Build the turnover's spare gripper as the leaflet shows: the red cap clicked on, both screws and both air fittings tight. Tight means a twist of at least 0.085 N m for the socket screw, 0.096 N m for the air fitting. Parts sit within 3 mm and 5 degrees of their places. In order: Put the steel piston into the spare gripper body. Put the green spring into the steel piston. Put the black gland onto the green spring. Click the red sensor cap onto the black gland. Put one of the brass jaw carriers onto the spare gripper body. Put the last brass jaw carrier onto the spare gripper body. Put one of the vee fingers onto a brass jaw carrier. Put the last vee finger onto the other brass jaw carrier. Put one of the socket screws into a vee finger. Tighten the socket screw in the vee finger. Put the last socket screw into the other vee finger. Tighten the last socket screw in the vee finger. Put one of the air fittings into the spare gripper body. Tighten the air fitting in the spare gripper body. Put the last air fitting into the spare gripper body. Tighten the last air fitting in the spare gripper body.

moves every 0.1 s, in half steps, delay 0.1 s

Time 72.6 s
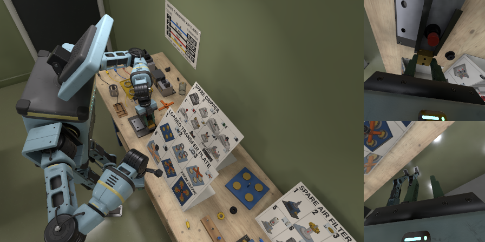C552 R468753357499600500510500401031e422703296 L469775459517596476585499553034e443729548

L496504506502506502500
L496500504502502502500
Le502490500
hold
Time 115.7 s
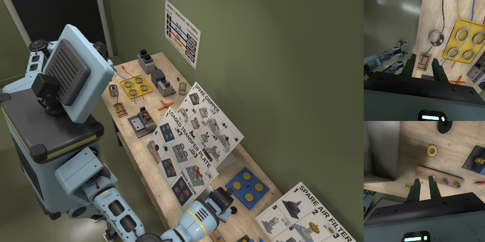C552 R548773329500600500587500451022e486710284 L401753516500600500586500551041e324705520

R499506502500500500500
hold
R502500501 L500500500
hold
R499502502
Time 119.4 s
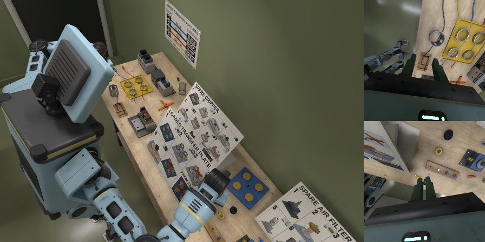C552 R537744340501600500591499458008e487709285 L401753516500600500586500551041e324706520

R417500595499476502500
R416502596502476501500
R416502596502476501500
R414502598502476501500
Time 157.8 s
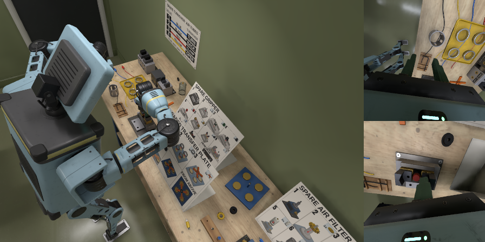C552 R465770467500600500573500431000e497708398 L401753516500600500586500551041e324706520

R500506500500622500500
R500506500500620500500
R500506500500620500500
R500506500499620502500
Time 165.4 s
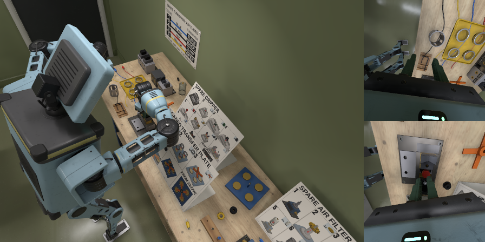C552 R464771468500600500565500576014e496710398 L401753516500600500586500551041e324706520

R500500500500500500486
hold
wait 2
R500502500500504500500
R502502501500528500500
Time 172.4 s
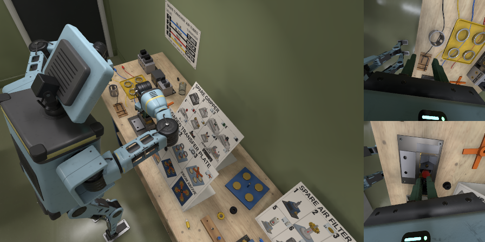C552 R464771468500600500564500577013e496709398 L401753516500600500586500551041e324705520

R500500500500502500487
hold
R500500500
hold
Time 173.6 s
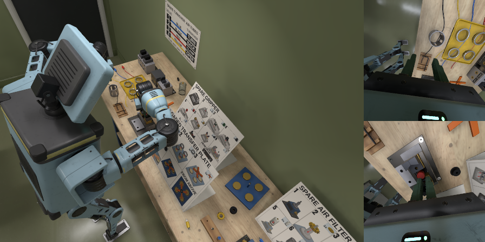C552 R465771468500600499599500516009e496710399 L401753516500600500586500551041e324705520

hold
hold
hold
R499500502501496498500
R498500503501492498500
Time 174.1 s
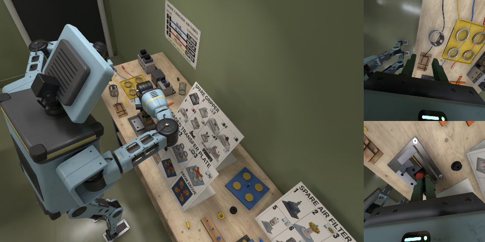C552 R465771468500600500600500510008e496710398 L401753516500600500586500551041e324705520

hold
R498500503
hold
hold
R498500503502500501510
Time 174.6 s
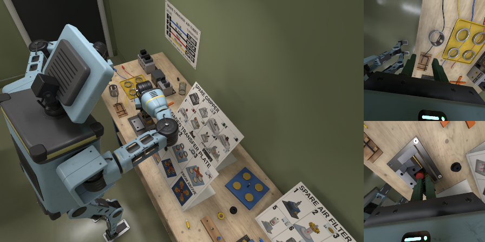C552 R465771468501600500599500513008e495709399 L401753516500600500586500551041e324705520

R498500503502500501505
hold
hold
R500500500500478500500
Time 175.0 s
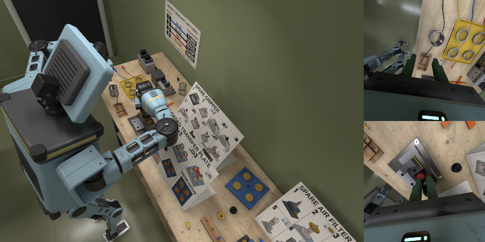C552 R465771469500600500599500513013e495710399 L401753516500600500586500551041e324705520

R498500499500438500500
R495500496500412500500
R496500495500404500500
R499500494500424500500
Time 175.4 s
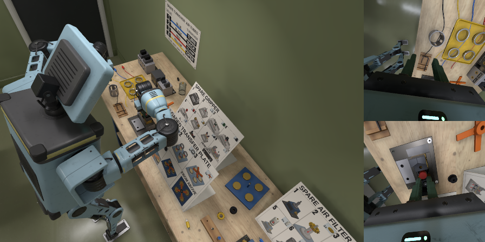C552 R464771468500600500581500558013e496710399 L401753516500600500586500551041e324705520

R500500497500466500500
R500500500500492500500
hold
R500500500
R500500500500500500487
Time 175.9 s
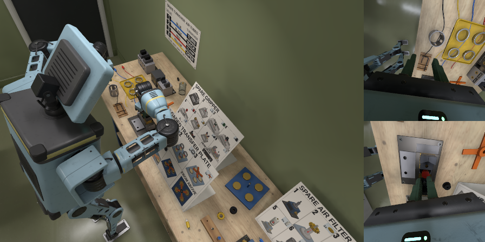C552 R464771468500600500565500576013e496710398 L401753516500600500586500551041e324705520

hold
hold
hold
R500500500500516500500
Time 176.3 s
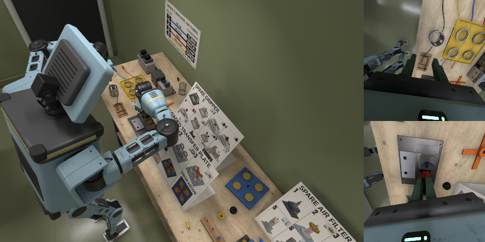C552 R464771468500600500565500576009e496710398 L401753516500600500586500551041e324705520

R502500501500542500500
R502500501500560500500
R503500502500568500500e500492503
R503500502500568500500
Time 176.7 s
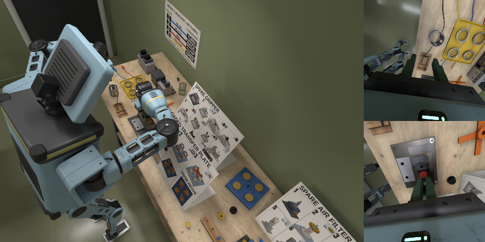C552 R465771468500600500589500545009e496709399 L401753516500600500586500551041e324706520

R504500501500568500500
R503500500500552500500
R500500500500526500500
R500500500
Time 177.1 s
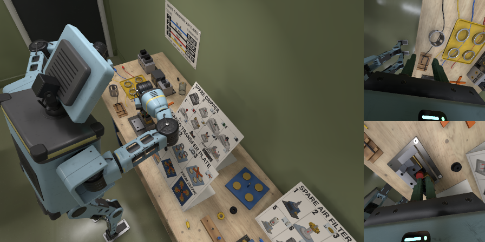C552 R465771468500600500599500511008e496709399 L401753516500600500586500551041e324706520

hold
hold
R499500502500496500500
R498500503500492500500
hold
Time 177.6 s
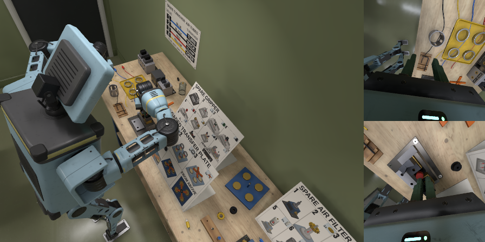C552 R465771468500600500599500512008e496709399 L401753516500600500586500551041e324706520

R498500503
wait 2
R498500503502500501510
R498500503502500501505
hold
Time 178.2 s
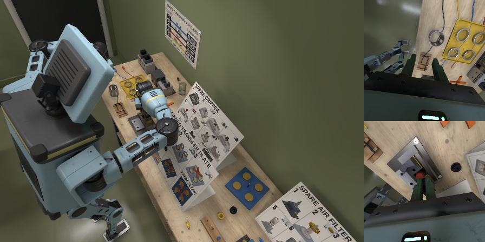C552 R465771469500600500599500513017e496709399 L401753516500600500586500551041e324706520

hold
R498500499500478500500
R497500498500438500500
R498500496500412500500
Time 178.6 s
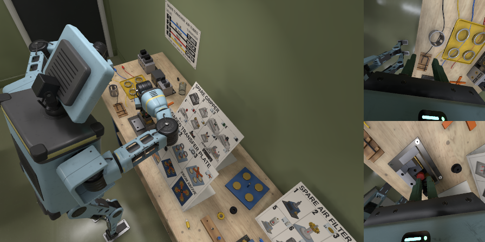C552 R465771469500600500598500519013e496709399 L401753516500600500586500551041e324706520

R499500494500404500500
R498500496500426500500
R500500497500464500500
hold
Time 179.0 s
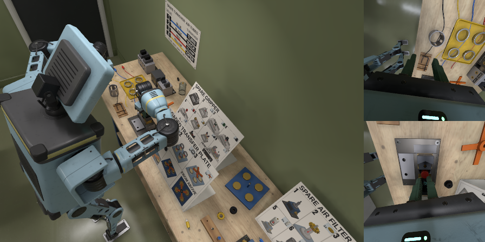C552 R464771468500600500566500575013e496709398 L401753516500600500586500551041e324706520

R500500500
hold
R500500500500500500487
hold
hold
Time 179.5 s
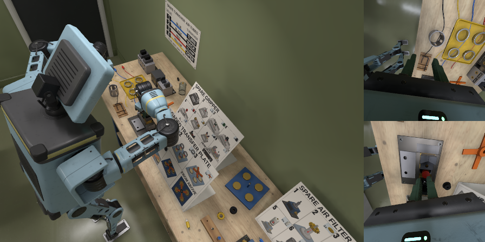C552 R464771468499600500565500576009e496709398 L401753516500600500586500551041e324706520

hold
R500500500500516500500
R502500501500544500500
R502500501500562500500
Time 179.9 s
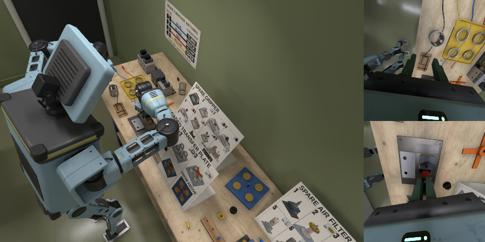C552 R464771468500600500568500573009e496709398 L401753516500600500586500551041e324706520

R502500501500566500500
R503500502500568500500
R502500501500568500500
R502500501500552500500
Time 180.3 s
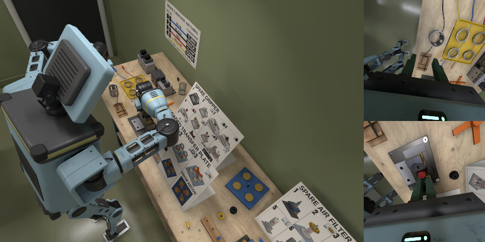C552 R465771468500600500594500533009e496710398 L401753516500600500586500551041e324706520

R500500500500526500500
hold
hold
R499500502500494500500
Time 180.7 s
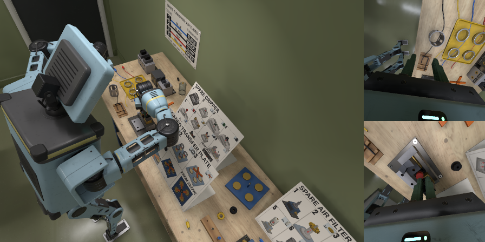C552 R465771468500600500600500509008e496710399 L401753516500600500586500551041e324706520

R498500503500492500500
hold
R498500503500498500500
hold
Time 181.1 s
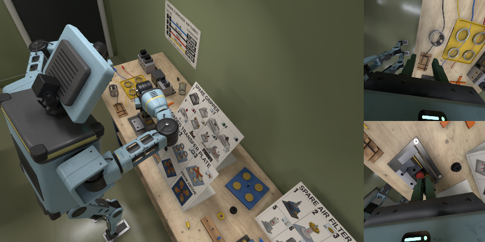C552 R465771469500600500599500513008e496710399 L401753516500600500586500551041e324706520

hold
R498502503502500501510
R498502503502500501505
R499502502
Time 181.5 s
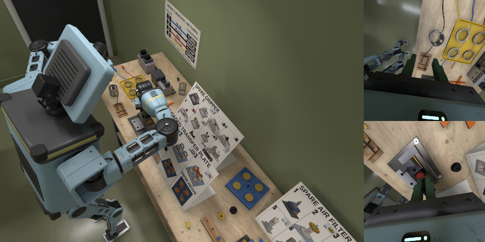C552 R465771469500600500599500513017e496710399 L401753516500600500586500551041e324706520

hold
R500498500500478500500
R497500498500438500500
R496500495500412500500
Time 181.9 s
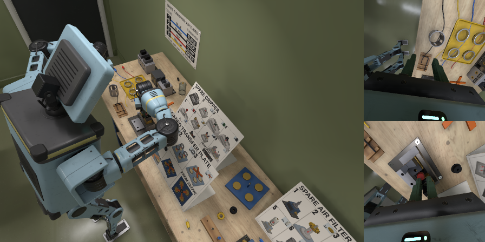C552 R465771469500600500598500519013e496710399 L401753516500600500586500551041e324706520

R498500493500406500500
R498500496500424500500
R500500497500462500500
R500500500
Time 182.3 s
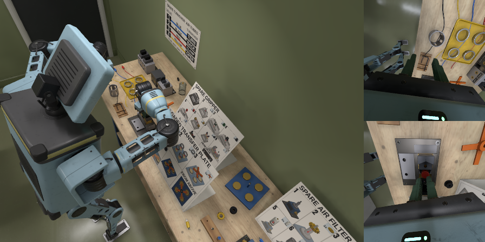C552 R464771468500600500565500576013e496710398 L401753516500600500586500551041e324706520

hold
hold
R500500500500500500487
hold
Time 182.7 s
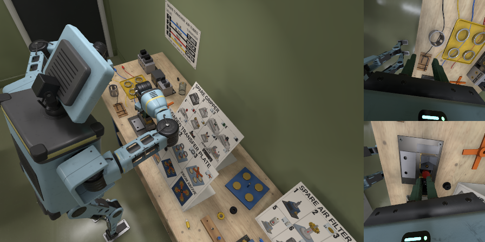C552 R464771468500600500564500576011e496710398 L401753516500600500586500551041e324706520

hold
hold
R502500501500516500500
R502500501500544500500e499492502
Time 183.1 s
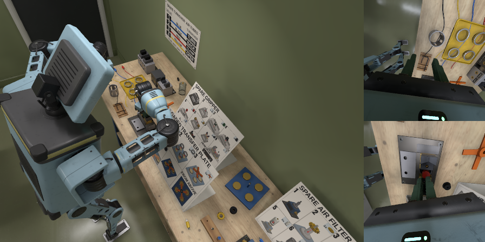C552 R464771468500600500568500574009e496710398 L401753516500600500586500551041e324706520

R503500502500562500500
R503500502500566500500
R504500501500568500500
R504500501500568500500
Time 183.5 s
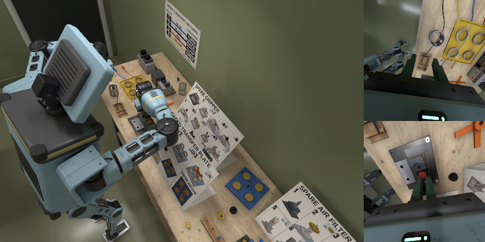C552 R465771468500600500592500539009e496709399 L401753516500600500586500551041e324706520

R502500501500552500500
R502500501500526500500
R500500500
hold
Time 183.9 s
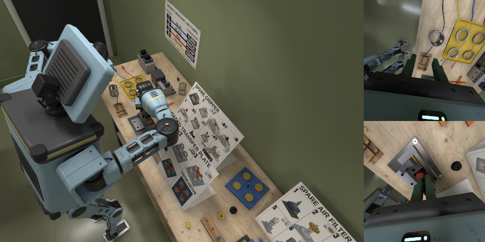C552 R465771468500600500600500509008e496709399 L401753516500600500586500551041e324706520

hold
R499500502500496500500
R498500503500492500500
hold
R498500503
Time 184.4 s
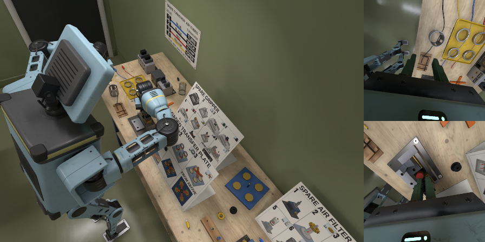C552 R465771468500600500599500513008e496709399 L401753516500600500586500551041e324706520

hold
hold
R498500503500498500510
R498500503500498500505
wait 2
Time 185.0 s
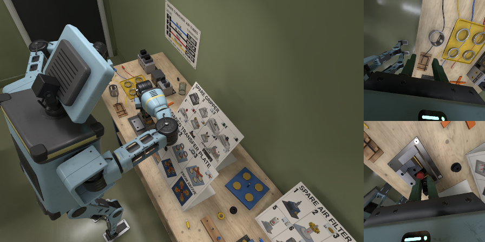C552 R465771469500600499599500514013e495709399 L401753516500600500586500551041e324706520

R498500499502478501500
R497500498500440500500
R498500496501414498500
R498500496500404500500
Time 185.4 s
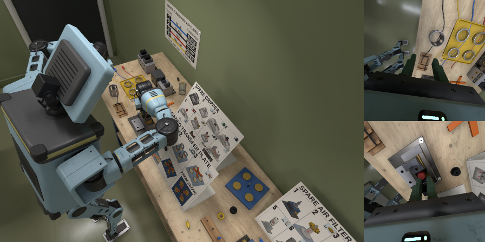C552 R464771469500600500591500542013e496709399 L401753516500600500586500551041e324706520

R498500496500424500500
R500500497500464500500
hold
hold
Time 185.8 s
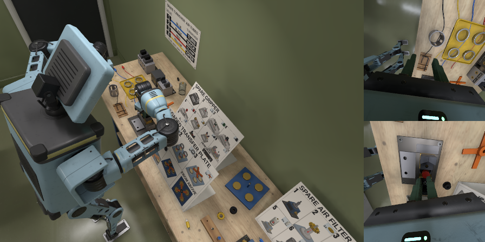C552 R464771468500600500564500577013e496709398 L401753516500600500586500551041e324706520

hold
R500502500500502500487
hold
R500500500500500500500
hold
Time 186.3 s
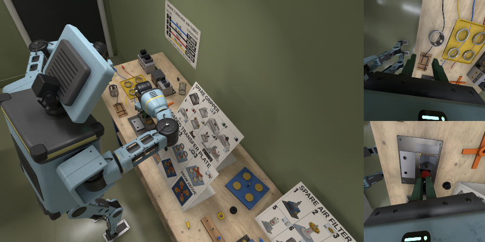C552 R464771468500600500565500576009e496709398 L401753516500600500586500551041e324706520

R500500500500516500500
R502502501500542500500
R503502502500562500500
R503502502500568500500
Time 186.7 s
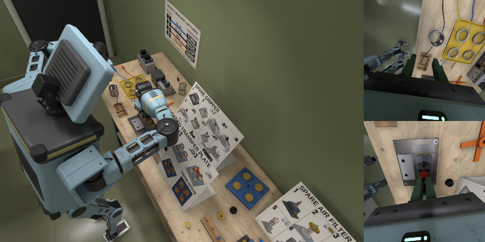C552 R465771468500600500583500556009e496709399 L401753516500600500586500551041e324706520

R503502502500568500500
R503502502500568500500
R502502501500554500500
hold
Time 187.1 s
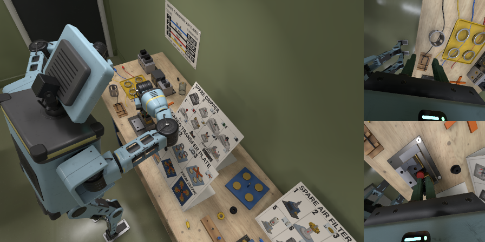C552 R465771468500600499599500512008e496710399 L401753516500600500586500551041e324706520

R500502500500506500500
hold
hold
R499502502500496500500
